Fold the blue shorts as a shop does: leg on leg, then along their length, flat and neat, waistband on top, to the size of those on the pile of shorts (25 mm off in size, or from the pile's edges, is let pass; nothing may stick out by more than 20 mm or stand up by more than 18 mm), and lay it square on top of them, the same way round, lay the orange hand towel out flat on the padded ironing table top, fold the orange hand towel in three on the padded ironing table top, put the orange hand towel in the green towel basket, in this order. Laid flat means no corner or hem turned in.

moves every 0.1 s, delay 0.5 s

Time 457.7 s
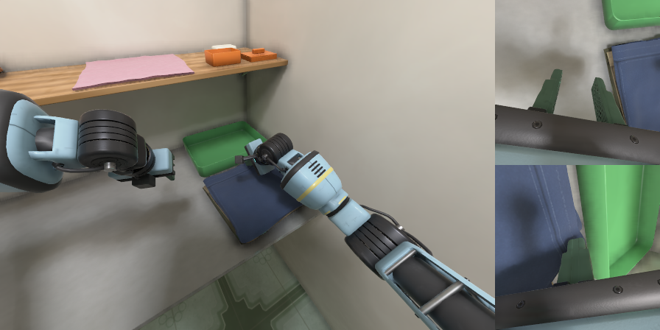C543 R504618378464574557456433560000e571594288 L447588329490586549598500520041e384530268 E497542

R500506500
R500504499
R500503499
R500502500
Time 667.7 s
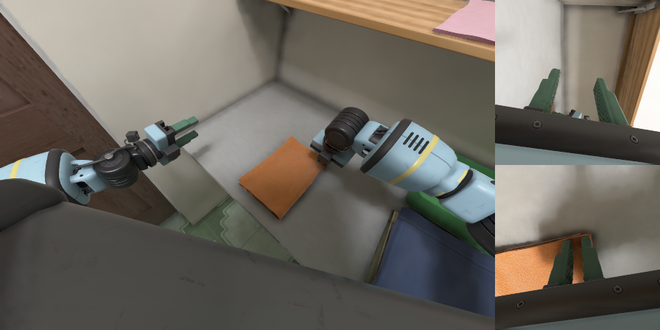C556 R569627338515595526573507432013e610572266 L466591344563511577523403496046e367570261 E514555

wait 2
R500499500500500500503
R500497500
R500495500
R500493500
R499491499
R498489498500500500507
R497488496
R496487493500500502507
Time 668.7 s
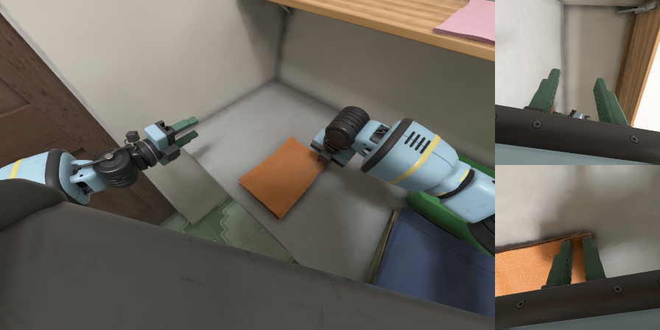C556 R569626338515595526573507432016e610571266 L466591343563512577523403496046e366570261 E514555

R492485487500500504500
R489484481500500505507
R486485477499500505500
R486487476499499505505
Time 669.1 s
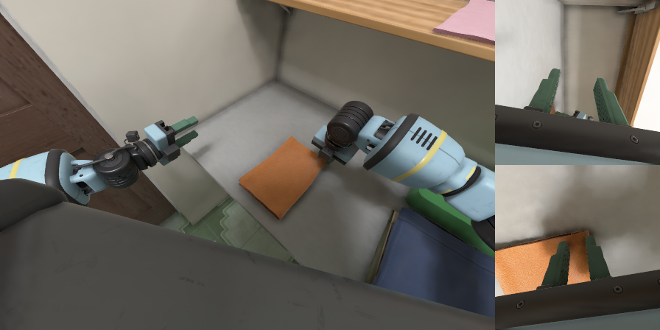C556 R568621337515595526573507432023e611570266 L466591343563511577523403496046e366570261 E514555

R486492478499499505500
R488497481499500505500
R488499483500500505500
R489500484500499504505
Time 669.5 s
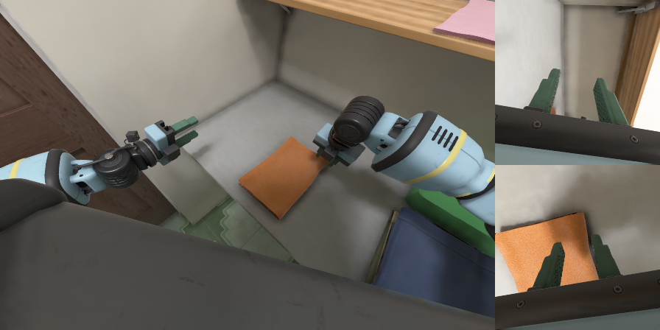C556 R563614329509596526572512432037e615569263 L466591343563511577523403496046e366570261 E514555

R490501486499499503500
R490501488499500502500
R491501489499500502500
R492502490499500502503
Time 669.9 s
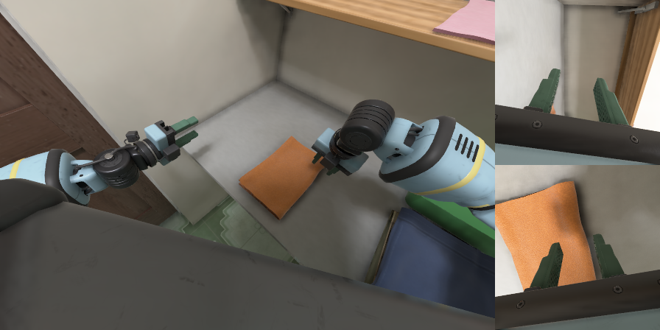C556 R558612321501597526571517432042e617570260 L466591343563512577523403496046e366570261 E514555

R493502491500500502500
R494501493500499502500
hold
hold
